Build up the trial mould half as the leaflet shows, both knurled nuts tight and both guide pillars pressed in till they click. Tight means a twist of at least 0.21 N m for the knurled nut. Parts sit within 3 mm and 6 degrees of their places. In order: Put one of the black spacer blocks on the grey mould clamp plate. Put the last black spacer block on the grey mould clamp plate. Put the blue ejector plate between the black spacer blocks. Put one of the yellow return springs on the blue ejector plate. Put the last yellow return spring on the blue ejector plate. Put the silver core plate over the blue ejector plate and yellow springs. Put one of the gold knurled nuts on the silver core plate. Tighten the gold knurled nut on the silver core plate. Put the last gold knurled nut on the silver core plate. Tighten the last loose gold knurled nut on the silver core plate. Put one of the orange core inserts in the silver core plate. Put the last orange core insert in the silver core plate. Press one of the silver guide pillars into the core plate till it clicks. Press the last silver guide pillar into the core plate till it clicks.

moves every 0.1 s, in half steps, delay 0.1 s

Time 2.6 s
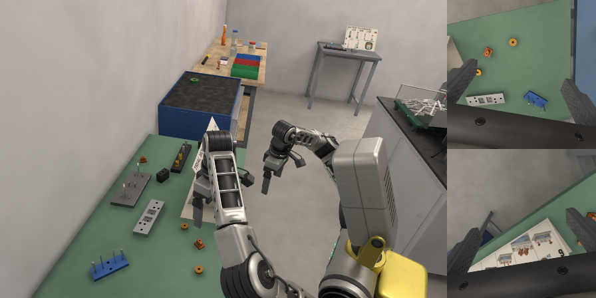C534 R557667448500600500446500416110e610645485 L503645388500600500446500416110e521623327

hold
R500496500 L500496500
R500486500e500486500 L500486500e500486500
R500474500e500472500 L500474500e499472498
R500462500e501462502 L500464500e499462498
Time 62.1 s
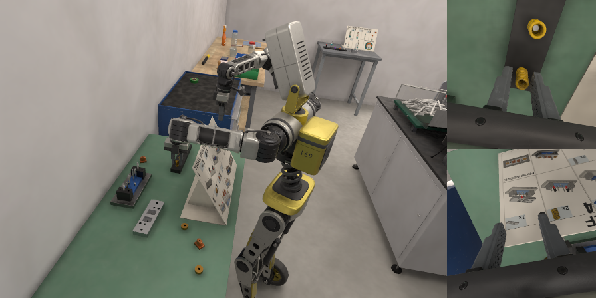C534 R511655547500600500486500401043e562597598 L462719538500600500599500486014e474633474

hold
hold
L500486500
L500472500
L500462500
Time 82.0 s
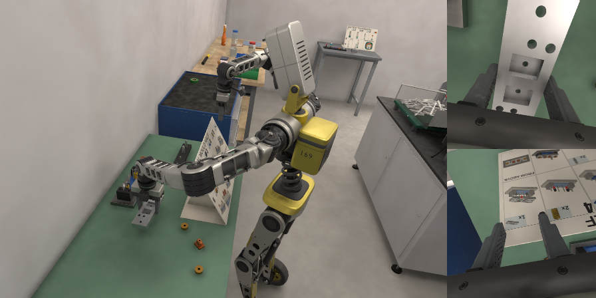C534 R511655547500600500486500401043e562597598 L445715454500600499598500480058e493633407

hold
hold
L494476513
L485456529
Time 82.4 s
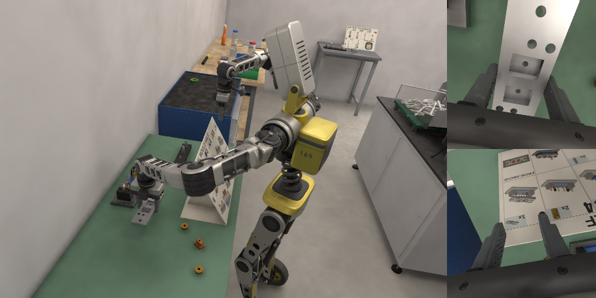C534 R511655547500600500486500401043e562597598 L445714454500600499598500480058e493633407

L467450552500498500500
L454456570500496500500
L446462580
L445466581500498500500
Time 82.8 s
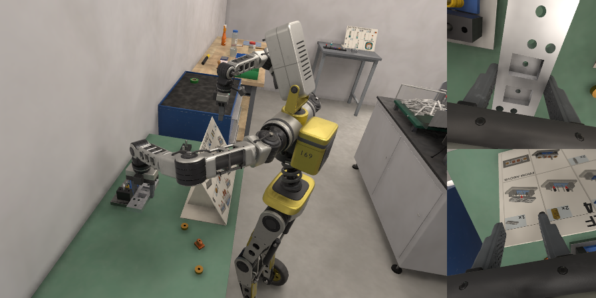C534 R511655547500600500486500401043e562597598 L437704466500600499598500482058e487630415

L446466582501496502500
L446468582
L446468582500498500500
L448470578500498500500
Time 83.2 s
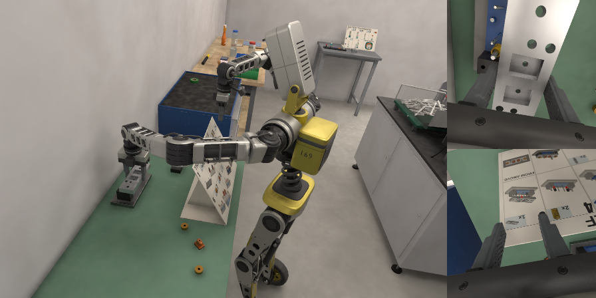C534 R511655547500600500486500401043e562597598 L425698484500600500599500484058e477628433

L462492560499498503500
L476514537499498503500
L488518515
L497510502
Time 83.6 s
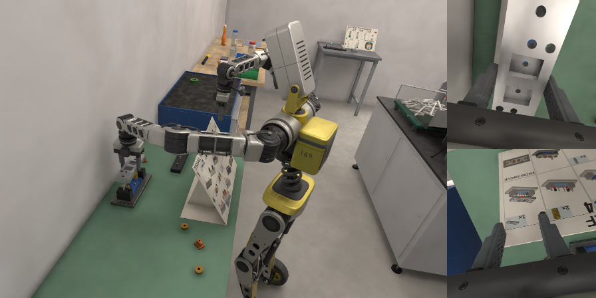C534 R511655547500600500486500401043e562597598 L418698495500600499599500485058e473630450

L499506498
L499504498
L500502500
hold
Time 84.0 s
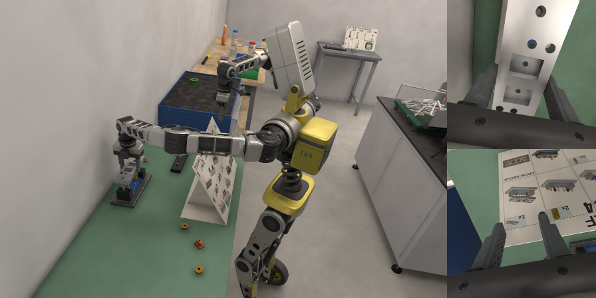C534 R511655547500600500486500401043e562597598 L418700496500600499599500485058e473631452

hold
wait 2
L502500499
L502504499
L500510500
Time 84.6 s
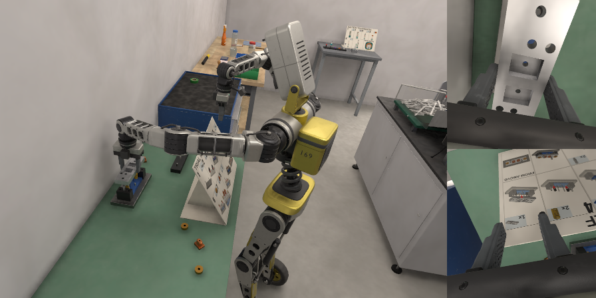C534 R511655547500600500486500401043e562597598 L418701496500600499599500485058e473631451

L500514500
L501518502
L500520500
L500518500
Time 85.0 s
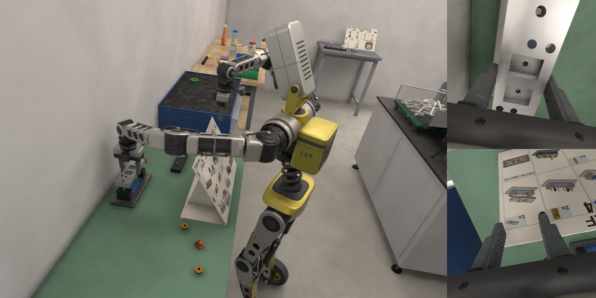C534 R511655547500600500486500401043e562597598 L418704496500600499599500485058e473633452

L503512501
L501504502
hold
hold
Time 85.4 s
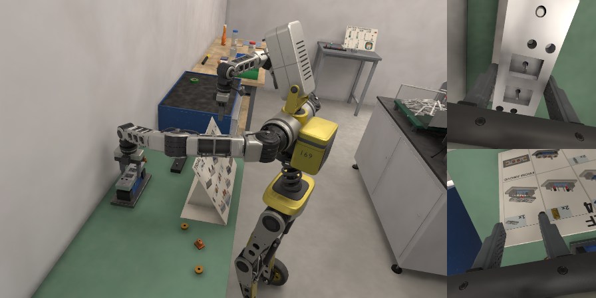C534 R511655547500600500486500401043e562597598 L418708496500600499599500485058e473635453

hold
L502504499
L502512499
L500514500
L500508500
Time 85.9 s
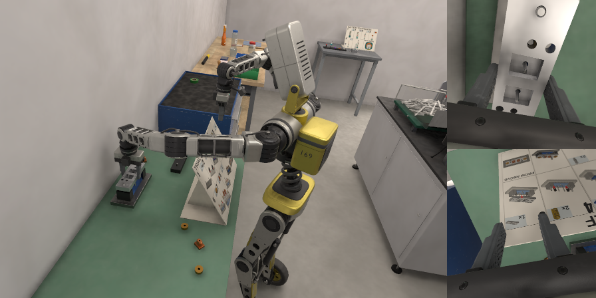C534 R511655547500600500486500401043e562597598 L418710495500600499599500485058e473635453

hold
L500498500
hold
hold
L500500500500500500514
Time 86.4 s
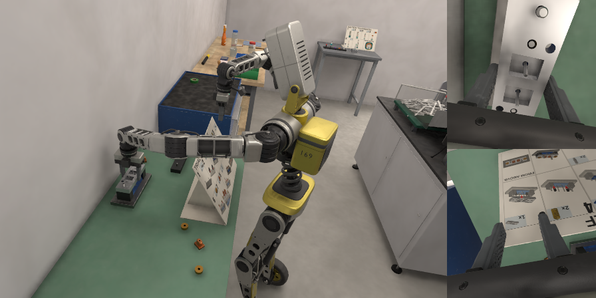C534 R511655547500600500486500401043e562597598 L418711496500600499599500485058e473636453

L500500500500500500512
hold
hold
L500488500
L500462500
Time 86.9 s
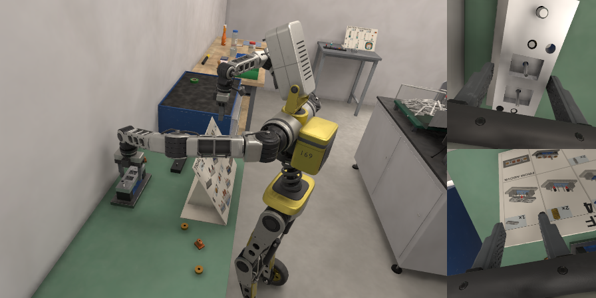C534 R511655547500600500486500401043e562597598 L418711496500600499599500485070e473636453

L503438493500498500489
L510428479502496499500
L524446456504492500500e512462433
L541482431507486500500
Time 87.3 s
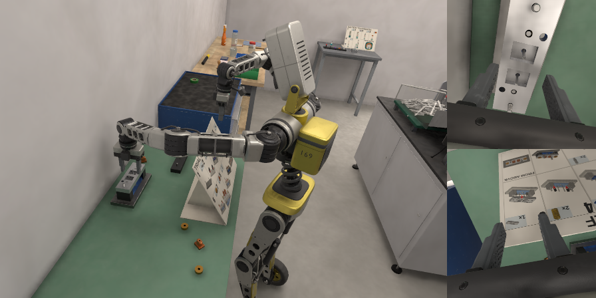C534 R511655547500600500486500401043e562597598 L419700494500600500599500487059e473631449

L550512415507484500500
L551524413507482500500
L550526415509482499500
L550528415509482499500
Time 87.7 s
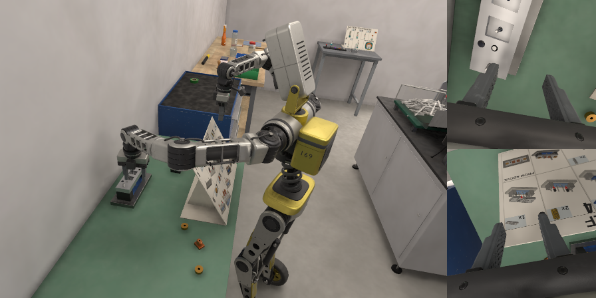C534 R511655547500600500486500401043e562597598 L428699477499600505600501498059e480629426

L552526414508482502500
L555524415508482502500
L557524418508480502500
L565524423510478501500
